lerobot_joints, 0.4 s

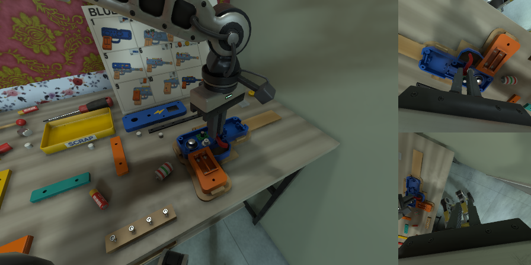R joints -5 136 37 103 -38 100 -129, 322 -269 287, 0 0 -100, -26 -97 0, 15. L joints 124 16 -119 102 -59 68 124, 400 37 59, 0 0 -100, -80 61 0, 11. Torso joints 256. Base. Head 12 45. Camera 120 17 332, 69 15 -71, 21 -98 0
{"right_j1.pos": -5.2, "right_j2.pos": 135.7, "right_j3.pos": 36.8, "right_j4.pos": 102.6, "right_j5.pos": -38.5, "right_j6.pos": 100.4, "right_j7.pos": -129.4, "right_grip.pos": 14, "left_j1.pos": 124.2, "left_j2.pos": 16.1, "left_j3.pos": -119.1, "left_j4.pos": 101.7, "left_j5.pos": -59.1, "left_j6.pos": 68.4, "left_j7.pos": 123.6, "left_grip.pos": 10, "t1.pos": 256.0, "forward.pos": 0.0, "left.pos": 0.0, "turn_left.pos": 0.0, "pan.pos": 12.1, "tilt.pos": 45.0}

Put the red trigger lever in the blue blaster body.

{"right_j1.pos": -5.2, "right_j2.pos": 135.7, "right_j3.pos": 36.8, "right_j4.pos": 102.6, "right_j5.pos": -38.5, "right_j6.pos": 100.4, "right_j7.pos": -129.4, "right_grip.pos": 14, "left_j1.pos": 123.8, "left_j2.pos": 15.9, "left_j3.pos": -119.4, "left_j4.pos": 101.8, "left_j5.pos": -59.5, "left_j6.pos": 67.8, "left_j7.pos": 123.8, "left_grip.pos": 7, "t1.pos": 256.0, "forward.pos": 0.0, "left.pos": 0.0, "turn_left.pos": 0.0, "pan.pos": 12.1, "tilt.pos": 45.0}
